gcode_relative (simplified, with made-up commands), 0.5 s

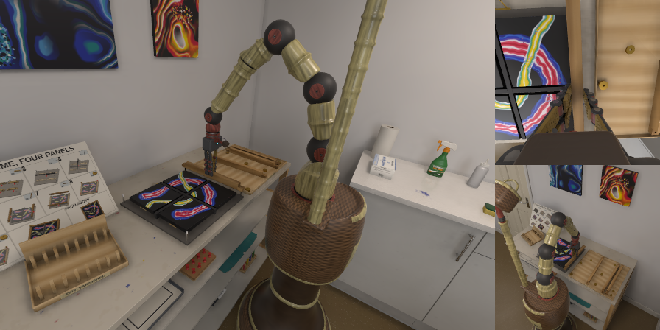R 526 53 951, 0 0 -100, -1 -100 0, 23. Base. Camera -106 883 1515, 41 -79 -45, -86 -51 10

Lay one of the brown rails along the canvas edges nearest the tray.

G91 G1 X-0.2 Y-0.9 Z-26.9 A0.0 B-0.1 C0.0 S12.0
